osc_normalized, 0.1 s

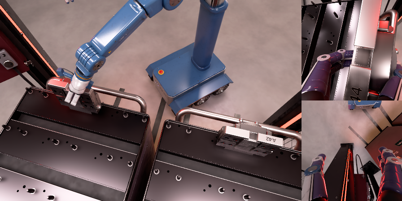R 663 -225 189, 0 0 -100, 0 100 0, 126, tips 0 -75 146, 12 74 147, -12 74 147. L 834 304 114, 56 -11 -82, -56 -78 -28, 62, tips 0 79 136, 12 0 132, -12 -2 130. Camera 710 801 815, -17 -42 -89, -87 48 -6

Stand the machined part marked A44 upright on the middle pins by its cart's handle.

[0.000, 0.000, 0.000, 0.000, 0.000, 0.000, -1.00, 0.000, 0.000, 0.000, 0.000, 0.000, 0.000, 0.000, 0.000, 0.000, -0.001, 0.001, 0.004, 0.000, 0.000, 0.000, 0.25, 0.000, 0.193, 0.172, 0.000, 0.162, 0.043, 0.000, 0.169, 0.036]
